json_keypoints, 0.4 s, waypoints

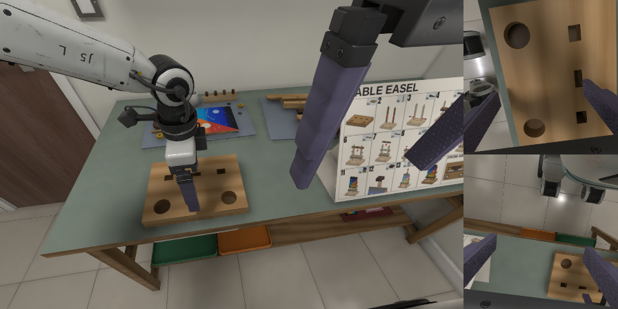R 253 -171 1102, 0 0 -100, 0 100 0, 128. L 437 31 863, 0 0 -100, 100 -2 0, 122. Base. Head -10 46. Camera 149 -14 1250, 68 -12 -72, -17 -99 0
{"right": {"points": [252.6, -171.2, 1222.4, 252.6, -244.9, 1102.3, 252.6, -96.9, 1102.6]}, "left": {"points": [436.3, 31.7, 983.4, 507.5, 29.6, 863.6, 366.0, 32.8, 863.1]}, "base": [0.0, 0.0, 0.000], "head": [-0.173, 0.804]}

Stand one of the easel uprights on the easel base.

{"right": {"points": [252.4, -171.1, 1222.5, 252.4, -244.9, 1102.4, 252.4, -96.9, 1102.6]}, "left": {"points": [435.6, 31.4, 1040.5, 488.7, 30.2, 920.7, 383.0, 32.7, 920.4]}}
